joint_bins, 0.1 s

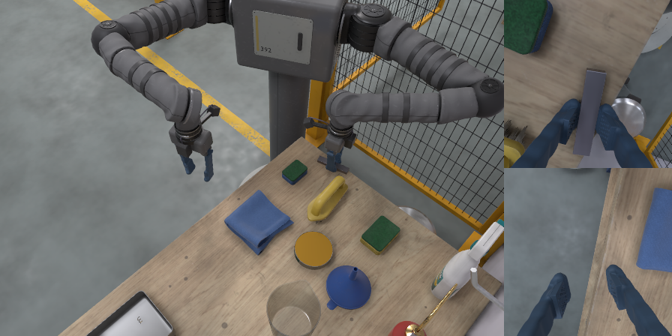R joints 102 29 -94 94 -116 110 -143, 544 -100 150, 3 1 -100, 13 99 1, 42. L joints 92 63 -104 144 -129 99 -51, 314 233 16, 0 0 -100, -98 21 0, 19. Camera 1100 289 1086, -53 -22 -82, -33 94 -5

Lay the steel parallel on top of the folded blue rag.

131 132 125 123 130 130 115 86 128 128 128 128 128 128 128 1
